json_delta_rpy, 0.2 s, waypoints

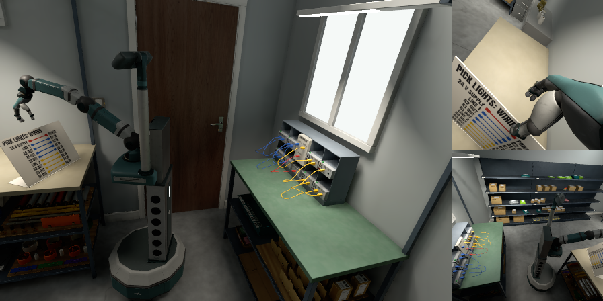R 727 -67 346, -28 3 -96, 95 -11 -28, 67, tips 15 6 124, 21 88 125, 4 88 125. Base. Camera -433 1419 918, -5 -91 -41, -100 1 10

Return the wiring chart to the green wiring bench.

{"arm": {"position": {"x": -3.3, "y": -0.1, "z": -14.2}, "rotation": {"roll": -0.1, "pitch": 0.0, "yaw": 0.0}, "grip": 0.61, "thumb": {"thumb_x": 0.0, "thumb_y": 5.0, "thumb_z": 0.0}, "index": {"index_x": 0.0, "index_y": -5.0, "index_z": 0.0}, "middle": {"middle_x": 0.0, "middle_y": -5.0, "middle_z": 0.0}}, "base": {"forward": 0.1, "left": 0.0, "turn_left": 0.0}}
